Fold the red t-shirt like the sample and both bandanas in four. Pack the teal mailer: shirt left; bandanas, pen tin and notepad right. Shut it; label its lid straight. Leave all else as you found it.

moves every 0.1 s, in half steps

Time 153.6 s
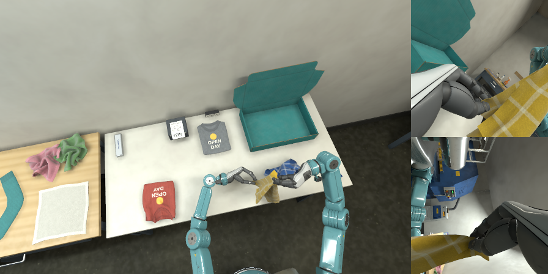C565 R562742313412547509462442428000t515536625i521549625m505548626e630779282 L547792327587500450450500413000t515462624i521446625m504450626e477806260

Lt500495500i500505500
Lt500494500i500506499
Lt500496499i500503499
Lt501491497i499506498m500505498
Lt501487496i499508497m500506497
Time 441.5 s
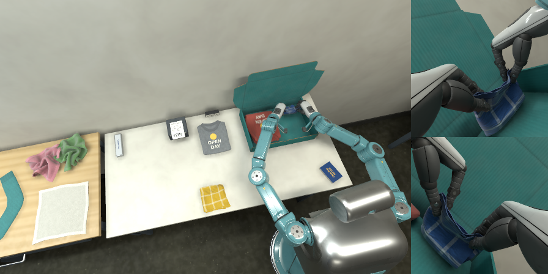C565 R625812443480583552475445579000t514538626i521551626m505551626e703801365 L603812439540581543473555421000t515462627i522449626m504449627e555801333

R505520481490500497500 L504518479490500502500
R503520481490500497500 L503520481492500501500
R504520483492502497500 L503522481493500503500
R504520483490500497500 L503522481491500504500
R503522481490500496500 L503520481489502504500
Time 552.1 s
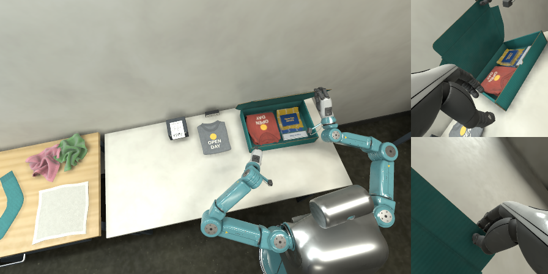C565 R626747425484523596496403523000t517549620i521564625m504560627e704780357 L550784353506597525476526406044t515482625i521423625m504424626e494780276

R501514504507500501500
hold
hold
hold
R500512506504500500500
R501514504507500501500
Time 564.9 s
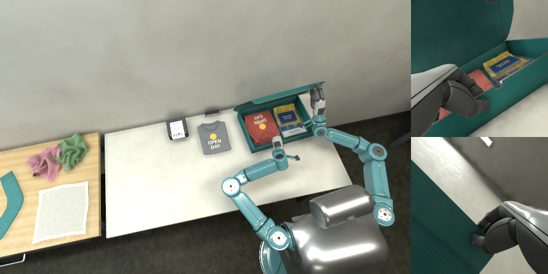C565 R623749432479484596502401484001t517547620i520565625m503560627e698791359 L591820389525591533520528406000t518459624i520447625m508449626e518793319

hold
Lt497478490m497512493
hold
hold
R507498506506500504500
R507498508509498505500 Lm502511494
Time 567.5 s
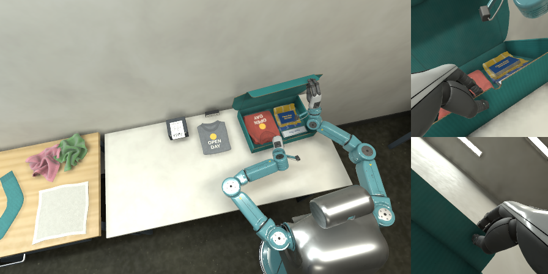C565 R620749442473470591509405471000t517548621i520564625m503560627e687793360 L592820389525591533520529406000t516459623i519446625m502449625e518793319

hold
R503516503496500500500 Lt496480491m501512493
R504520500e512502502
R504524500496502500500e511502500
R503526501496502500500
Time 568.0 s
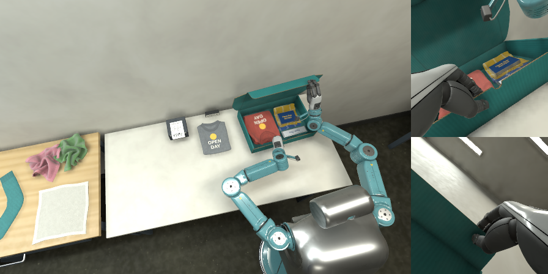C565 R620750441473471592508404472000t517548620i520562625m503560626e689792360 L591820389525591533520529406000t516459623i519446625m505448626e518793319

R503526501496502500500t501506497i500494498
R503528503493500499500
R503528503493500499500
R503528503493500499500
R501526504
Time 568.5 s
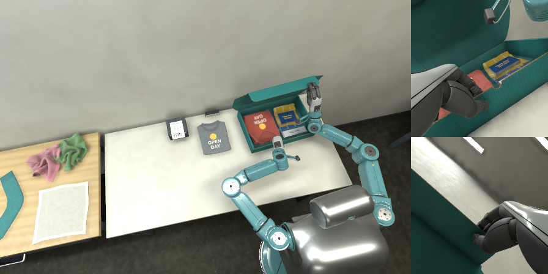C565 R621753439473474593507403475000t517548620i521562624m503560626e692794360 L591820389525591533520529406000t516459623i519446625m505448626e518793319

R501526504495500498500
hold
R500518506496500500500
Ri500496499
hold
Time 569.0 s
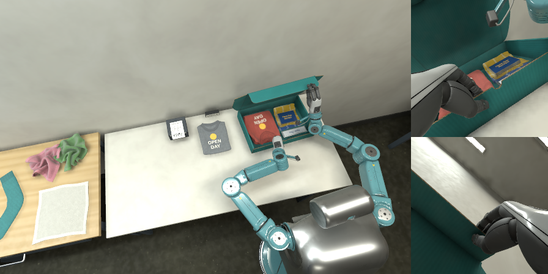C565 R621755439473475593507403476000t517548620i521561624m503560626e693794360 L591820389525591533520529406000t516459623i519446625m505448626e518793319

Rt500505498i500497499m501490495
R501518508496500500500t500502500i500499500m501496499
R501522508t500499500i500501500m500501500 Lt495481491i501517492m500513493
R500526506493500499500t500498500i500501500
R500526506t500497500i500500499m499500499
R500526506493500499500t500496500i500499499m500498498 Lt495480491i499515493
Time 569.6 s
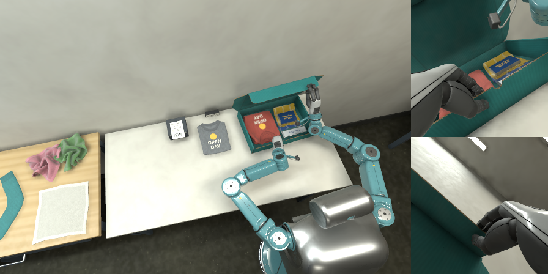C565 R621757439473478594506403478006t517546620i521567625m503567628e693795360 L591820389525591533520529406000t516459623i521446625m505448626e518793319

R500528506t500491501i500502499m500502498
R500528506t499481503i500509500m501507498
R500526506495500498500t498477504i499515500m501510497
R500526506493500499500t498480503i499514500m501507497
R500524506i499509499m501502497
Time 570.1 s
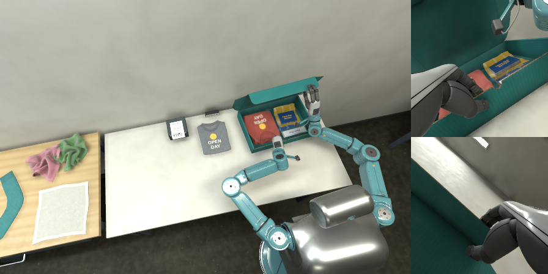C565 R621762439473481594506402482048t515522624i521586625m504585625e694797360 L591820389525591533520528406000t516459623i520446625m506448626e518793319

R498524505495500498500t500494500i500504499m500496498
R498524505495500498500t500497500m500492499
R498524505493500499500i501498500m500488499
R499522507i501496501m500486499
R499520507493500499500i500495501m500484499
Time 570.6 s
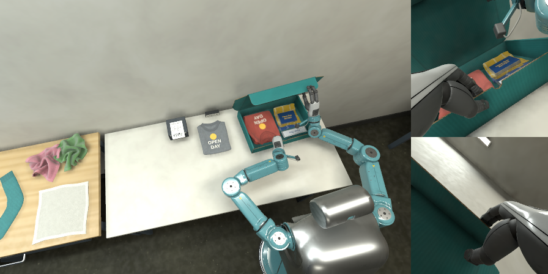C565 R621764439473483595505401484053t515518624i521587625m505585625e695798360 L591820389525591533520529406000t516459623i520446625m506448626e518793319

R498522505i500495501m499483499
R498520505i500495500m499483498
R499520507495500498500i500497500m499484498
Ri500498500m500485497
R498516505496500500500i500498500m500486497
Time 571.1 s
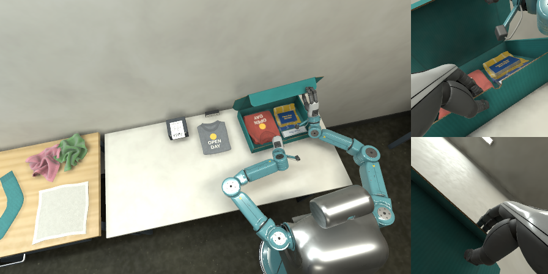C565 R621766439473485595504401486046t515518624i521581625m504577625e695799359 L591820389525591533520529406000t516459623i520446625m506448626e518793319

R498514505i500497500m500487497
Ri500496500
Ri500496500
hold
Lt496483493i500514494m499512494
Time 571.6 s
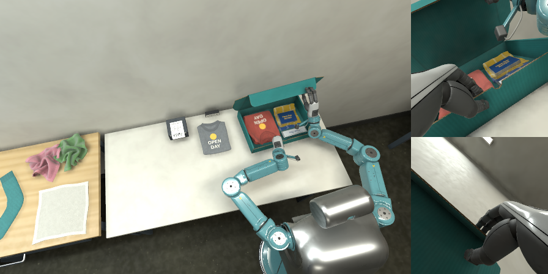C565 R621766439473485595504401486043t515518624i521577625m504575625e695799359 L591820389525591533520529406000t516459623i520446625m505448626e518793319

R501510502 L497508499t498493498i500506498m499505498
R501506497e510494498 L497506499t500501500i500499500m501500500
R503500492496498500500m501490498 L496504500i500499500m503499500
R506494487m501492498 L496502500t500502500i500499500m502498500
R507490484 Lt499502499i500498499m501498499
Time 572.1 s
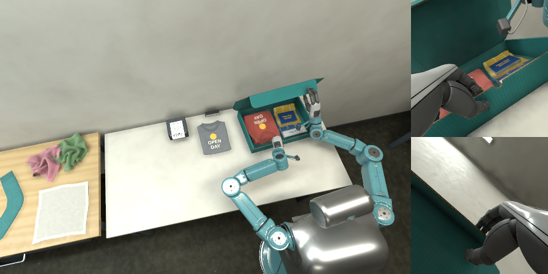C565 R622764436472487595504401487041t515518624i521576625m505571624e698797359 L591820389524591532520528406002t517461624i520443625m506445627e518793319

R507484484496498500500m500496499 L500500500t499505500i500496500m501495499
R505480485 Lt499511501i500489500m500487500
R505478485496500500500m499499500 L500498500t499516501i501484500m500485500
R507482484493500499500m499500500 L500494500t499518501i501484500m499482500
R509486485m499501500 L500490500m498489499
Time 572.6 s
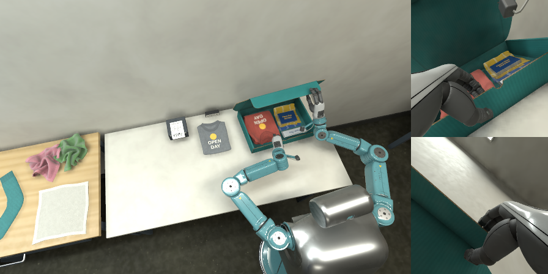C565 R624758432472491595503400491041t515518624i521576625m504571624e702795358 L591819389524591532520528406036t515478625i521426625m506427626e518792319

R518490486496500500500m500502500 L501486502t500507500
R525492488495500498500m500502500e531486492 L501484502
R530494488495500498500m500503500e535486490 L500482500
R532496487m500503501e534494488 L497482499
R529502486497500499500e532498487 L494480500
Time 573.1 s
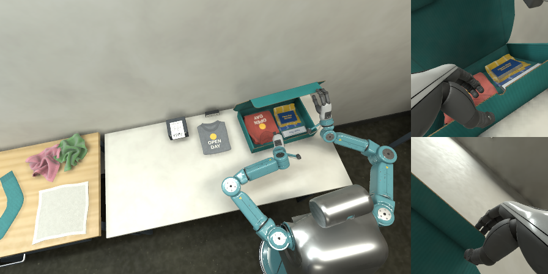C565 R631757429472495596502400495043t515518624i521576625m504575625e710792356 L591814389524592532520528406044t515482624i521424625m504424625e518790319

R527502487497500499500 L491480499
R527502487497500499500m500501500 L490482497
R525502488 L488482498
R524504486498500501500 L491480499
R524504486497500499500 L491482499
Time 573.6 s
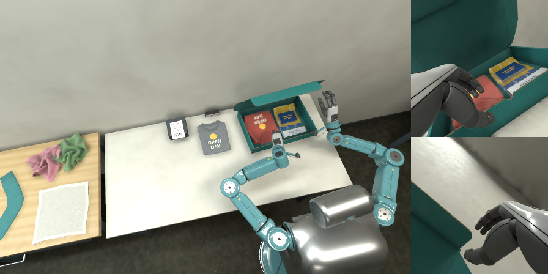C565 R638757425472497596502400497044t515518624i521576625m504576625e718792353 L588809389524592532520528406044t515482624i521424625m504424625e517787317

R522504489497500499500 L491482499e493482492
R514504492 L490482497e493484492
R507502495 L493486499
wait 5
L500502500
hold
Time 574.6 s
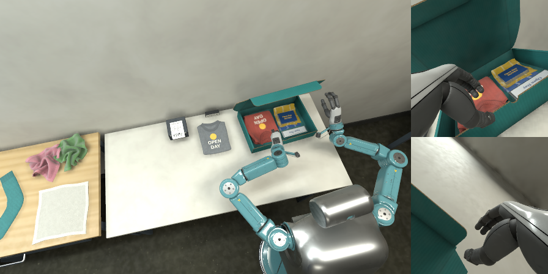C565 R641758423472498596501400498044t515518624i521576625m504577625e722792351 L586806388524592532520528406044t515482624i521424625m504424625e516785316

L500502500
hold
hold
R506504500495498504500t500498500i500501500m500501500 L491494499502496495500t500502500i500499500m500498500
R511506500489496511500t500496500i500504500m500504500 L482488499505494491500t500504500i500496500m500496500
R518508501484494515500t500496500 L471482497508490488500
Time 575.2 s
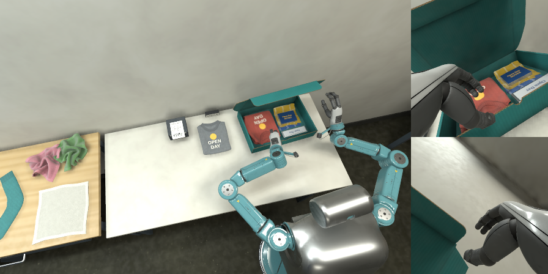C565 R642759423470501595506400503048t515516624i521578625m504579625e722793350 L584804388527590535524529407048t515485624i521422625m504421625e514785315

R522510502481492518500 L460478497511488485500
R525512503479492522500e519498488 L455474496512486482500
R522514502477492522500e517496489 L454474497514486481500
R524512501477492522500e517498489 L455474496514486481500
R523514504477492522500e517502489 L455474496514486481500
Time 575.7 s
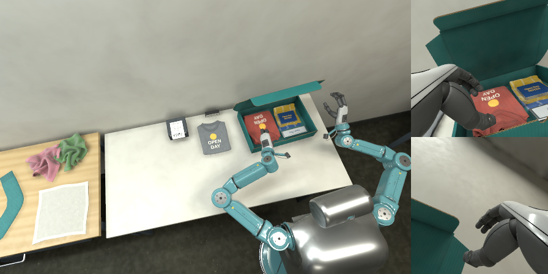C565 R648762424461513591524406524051t515514624i521580625m504580625e727793347 L573797388536579550541534416051t515486624i521420625m504420625e506788306

R521514504477492524500e515500490 L454476497514484481500
R519512503477490524500 L454476497514484481500
R518512501477490522500 L454476499514486481500
R516514502475492523500 L456476498513486480500
R514514503477492522500 L456478498513484480500
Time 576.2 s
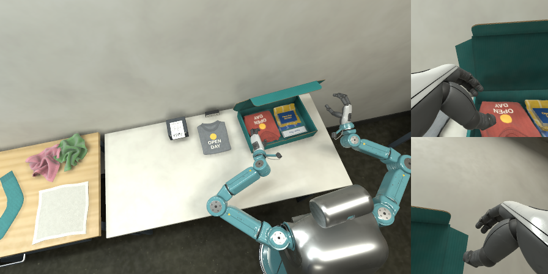C565 R652766424450523583541421546051t515514624i521580625m504580625e731793345 L560790388541565564559535427051t515486624i521420625m504420625e501791297

R513514506477492522500 L455478501512484482500
R512514508477492522500 L452478504512486482500e487502473
R509516511479492522500 L450480509512486482500e488502475
R509516516479492522500 L448480515514486481500e493506481
R509518522479492522500 L445480520514486481500e494508485
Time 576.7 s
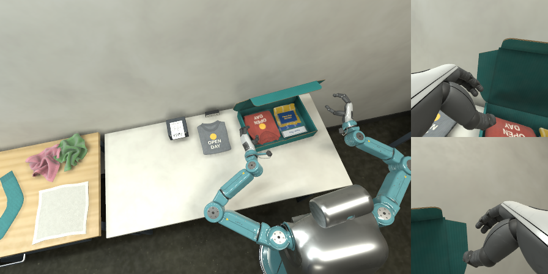C565 R655771427438527574551442564051t515514624i521580625m504580625e733793343 L547784391541549577573532440051t515486624i521420625m504420625e497793291

R508516525479492522500 L445480524512486482500
R507516527479492522500 L448480527513486484500
R506514530479492522500 L454482531513486484500
R505514533479490522500e495492504 L458482534514486481500
R503510535479490522500 L467482535514486481500
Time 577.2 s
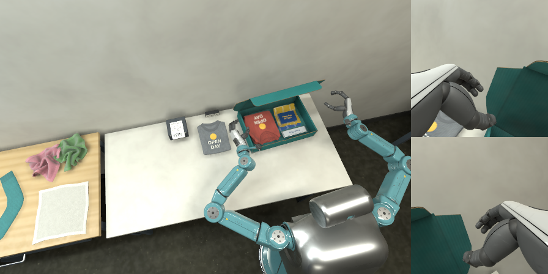C565 R656775435427527562554467578051t515514624i521580625m504580625e732793344 L534778399538533586585525453051t515486624i521420625m504420625e497796291

R502506536478492520500 L474482536513486484500
R498498542486496514500 L480480542508490488500
R493492548 L485480549
R486484557498500501500 L489478554e522486539
R480478562 L491478558e525482540
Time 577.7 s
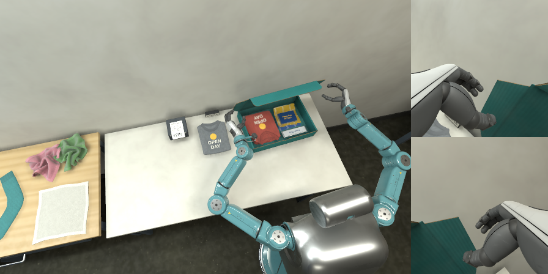C565 R653773448423526557554479582051t515514624i521580625m504580625e725791349 L530772412535527590589521459051t515486624i521420625m504420625e502796300

R476476553 L492482555e527486541
R473482541 L495486552e526490537
R466488522 L509492539e524492533
R461492505 L524494527
R464496495 L530496516
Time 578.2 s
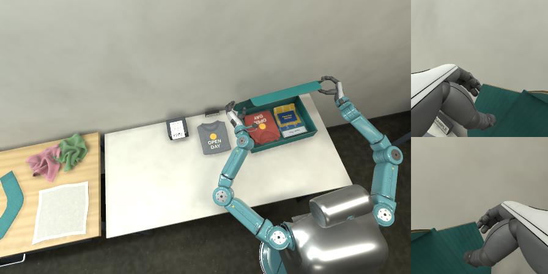C565 R645769454423527558554479582051t515514624i521580625m504580625e714787355 L532769423535527590589521459051t515486624i521420625m504420625e509793309

R470500495 L530498510
R481500497 L519500505
hold
R499500498
hold
Rt500504500i500497500m500497500 Lt500496500i500503500m500503500
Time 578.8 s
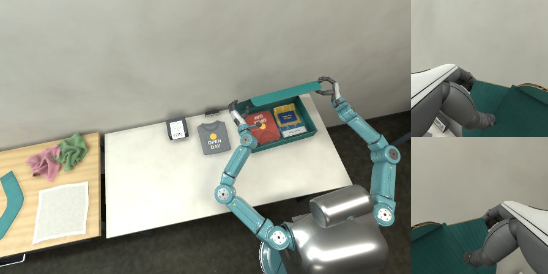C565 R642769454423527558554479582051t515514624i521580625m504580625e711788356 L536769424535526590589522459051t515486624i521420625m504420625e511793312

R502500499500498500500t500509500i500492500m500491500 L496500500500502500500t500490500i500508500m500508500
R502500499501496497500t500513500i500488500m500488500 L493500499501504502500t500487500i500512500m500512500
R504498500501494497500t500512500i500488500m500488500 L491500499499506503500t500488500i500512500m500512500
R505498502501494497500t500511500i500488500m500488500 L494500500499508503500t500489500i500511500m500512500
R506498504501494497500t500500499i500500499m500500499 L494498502t500497499i500502500m500501500
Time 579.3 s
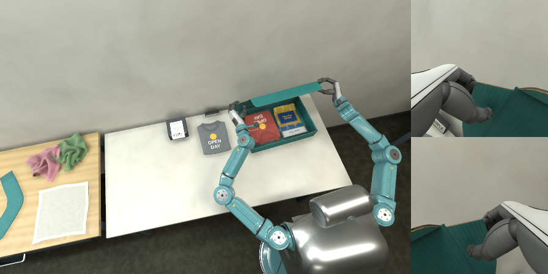C565 R642769454421528555551477583024t515528624i521566625m504567626e712787355 L534769423538527588587523456023t515472625i521434625m504434625e510793310

R504500505499494498500t501507497i500497498m500500498 L494498500501506502500t501487497i500508498m500504499
R504500505499494498500t502522492i499485495m501491496 L494498500499506503500t500498500i500503500m500503500
R503500503502494499500t503530489i499479494m501487496e507488495 L494498500499506503500t501493498i500506499m500505499
R506498504502494499500e507488495 L494498502499506503500t501486495i500510497m500507498
R506498504499494498500t502517493m500492498e502492499 L494500500501506502500t501488495i500508497m500505498
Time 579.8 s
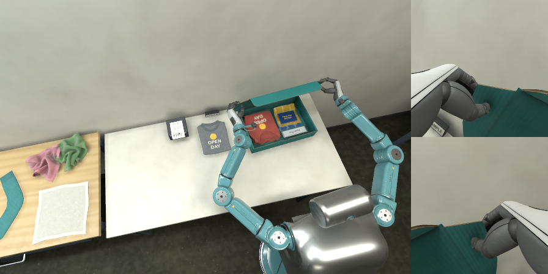C565 R643769455418528551545476586001t516541621i520555622m505561623e713785355 L533769424542529586584524451007t516462622i521442624m504439625e509792309

R507498506499494498500t502516494i500492497e500494500 L494500500501506502500t500494498i500504499
R507498506501494497500t502513495i500493498e501492497 L492498501498506501500m500504499
R509500505501496497500t502510497i500495499m500494499 L492498501498506501500
R508500503499496498500t501505499i500498500m500496500 L491500499499504503500t501497500i500501500
R507500501499496498500t500501500i500501500m500498500 L493500499499504503500t501499500i500499500m500502499
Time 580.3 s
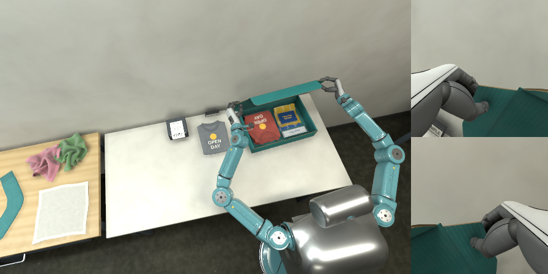C565 R644769455416530546539475588002t516540622i521555623m504559625e713783354 L532768424547530583580525446003t515461622i521445623m504441625e508791308

R507500501501496497500t499499500i500503500m500499499 L495500498499504503500t500501501i500498501
Rt499498501i500503501m500500499 Lt500501501m500501500
Ri500501501m500498500 L496500500500502500500t500502501i500498501
Rt500499501i500501501m500498500
Rt500499500m500499500 L500502500500500500500
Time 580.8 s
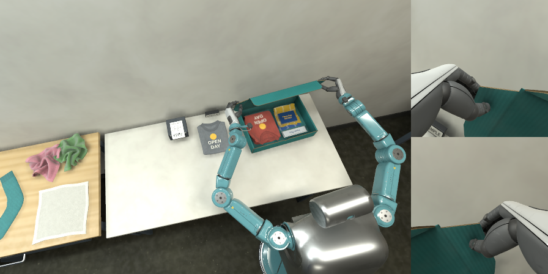C565 R645768456416530544537474589006t516537624i521558625m504559625e713782354 L531768424549530582578526443008t516464624i521442624m504441625e507791307

Rm500499499 Lt499501500i500499501
Rm500499500
Rt500499501 L500500500
Ri500501501
Rt500499501
Rt500504499i500498500m500498499 Lt500496499i500502499m500502499
Rt501510496i499493497m500496498 Lt501490497i500507498m501504499
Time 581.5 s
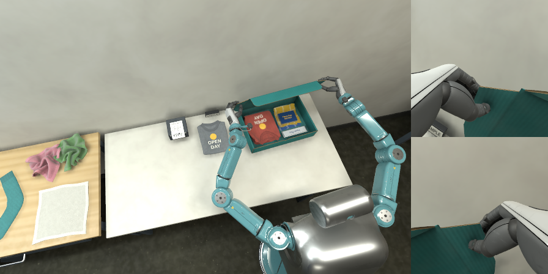C565 R644769456416531544537474589007t515536624i521558625m504559625e713782354 L532768424549530582578526444007t515464624i521442625m504442625e507791307

Rt502517493i499489495m500494497 Lt502483494i499511496m501506498
R501500502t502516494i499490496m500493497 L498500501t502484494m501506497
Rm500492497 Lt502485495i499507497m500507497
Rt502513495i500493498 Lm500507497
R503500501t502514495 L496500500
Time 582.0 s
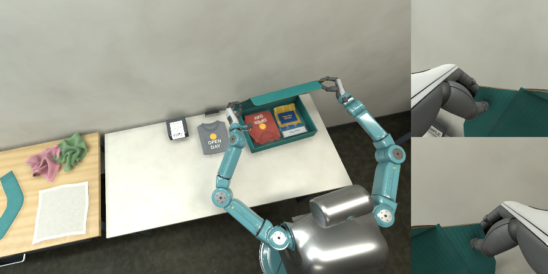C565 R644769456416531544537474589001t515539623i521553624m504557625e713782354 L532768424549530582578526443001t515461623i520447624m504442625e507791307

R503500503i500493497 Li500507497m500508497
Rm500492497 L496500500
hold
R504500500 L496500500
hold
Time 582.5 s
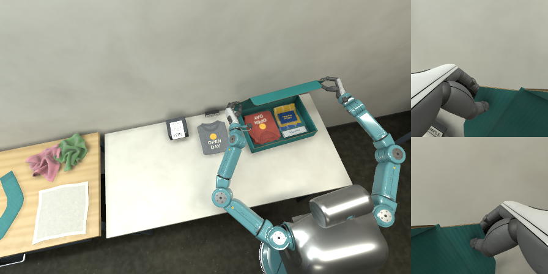C565 R644768456416531544537474589001t515539623i521553623m504557625e713782354 L531768424549530582578526443001t515461623i521447623m504443625e507791307

hold
Lt502484494
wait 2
R502502499499504503500 L497502499499494498500
R503502497497508503500 L500502496501490497500
R502506495497512503500 L502504495500486496500
R502504495498516505500 L504504494500484494500
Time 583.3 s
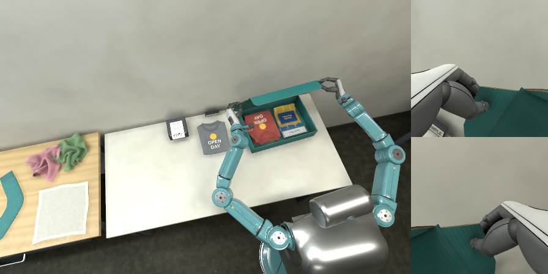C565 R644769455417530548542476588001t515539623i521553623m504557625e714784354 L532769423545529584582525448001t515461623i521447623m504443625e508792308

R502504495499520507500 L506506493501482493500e505504507
R501506493499520507500 L509506494501480493500
R501506493499520507500 L510506494501478493500t502485494m501509495
R501506493496520506500t502516494m501491495 L510506494501480493500
R499506492497520508500e493504503 L510506494501480493500
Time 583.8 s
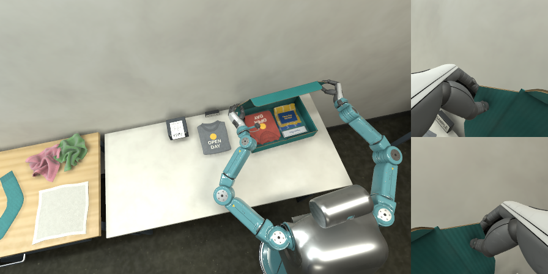C565 R645769453425526561557480579001t515539623i521553623m504558626e713788355 L533769421531525592591520464001t514460623i521447624m505442625e510794311

R499506492499522507500 L510506494504480494500
R499506492499522507500 L510506494504480494500
R496506491499520507500 L509506494501480493500
R496506489500520506500 L510506494501478493500
R496506489500520506500 L510506494504478494500t504486495m500511495
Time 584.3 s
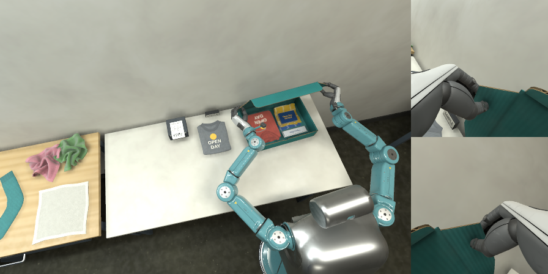C565 R645770451436522574572484567001t514539623i521553623m504558626e710790356 L535770419515522596597515481001t514460623i521446624m505442626e514795315

R496506489499520507500t504515495i499492497 L511506496502482495500
R496506489498518505500 L513506495500484496500
R495506487497516503500 L514506492499484496500
R492506486497516503500 L516506491499484496500e520492518
R492506486497514503500 L516506491499486496500
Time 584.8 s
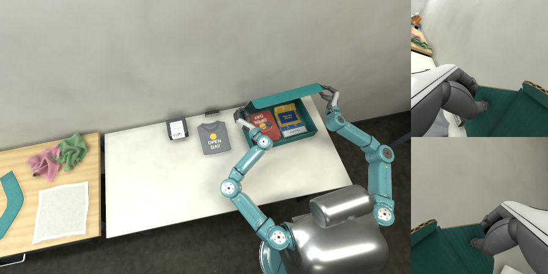C565 R645771448447520582582489556001t515540623i520554624m504558626e706791357 L537772417501520598599511497001t515460623i521446624m505442626e519795319

R492506486496510501500e488492503 L517506493500490496500
R490506487498506501500 L517506493499494498500
R488506487498504501500t503513495m500489494 L517504495500496500500
R489504489500504500500 L514504498500498500500
R491504493 L513502499499498498500
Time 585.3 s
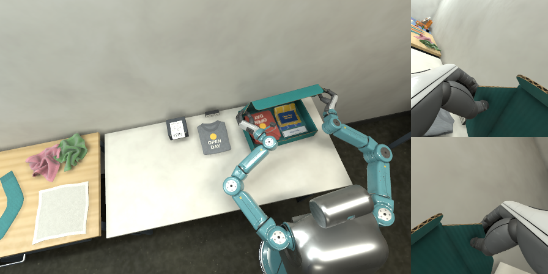C565 R644773445453521586586490550000t515541623i520554624m504558625e704790358 L539773415495520598599510503000t516459623i521446624m505442625e522795321

hold
hold
hold
R494502496498500501500 L507502501
R493504494 L509502501501502502500
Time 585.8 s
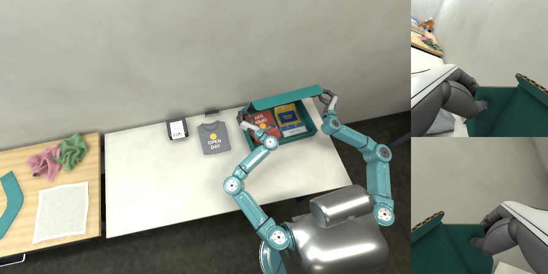C565 R643773444454520586587490549000t515541623i520554624m503557625e703790358 L540773414494520598599509505000t516459623i521446624m505442625e522795322

R494504490501500502500 L513504499503504501500
R495506487503500501500 L514506497
R495506487503502501500 L514506497
R494504485 L514504497503502501500
R493504483501502502500 L516504498t502488496i499508497m500510495
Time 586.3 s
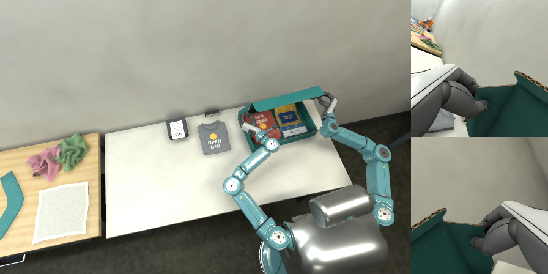C565 R643774441455518587588490547000t516541623i520554624m503556624e704792358 L542775413494518598599510504000t516459623i521446624m505443625e522797321

R493504483503502501500 L516504498503504501500
R491504484t501512495i500491496 L516504498503504501500
R491504484502500499500 L514504497
R493504483500502500500 L516504498
R491504484500502500500 L516506498502504499500
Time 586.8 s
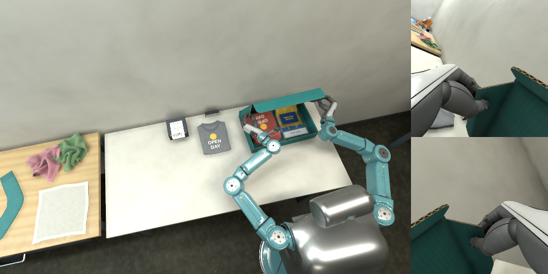C565 R643775437458517589589490544000t516541623i520553624m503555624e704793358 L545775412495516599599510503000t517459623i520446624m505445624e522798322

R490506485500502500500 L516506498
R489506483503502501500e494496502 L516506498t500488495i500509496m500508496
R489504483t499512495m501493497 L519506499501502502500
R490504485500502500500 L520504501
R490502485 L520504501500504500500
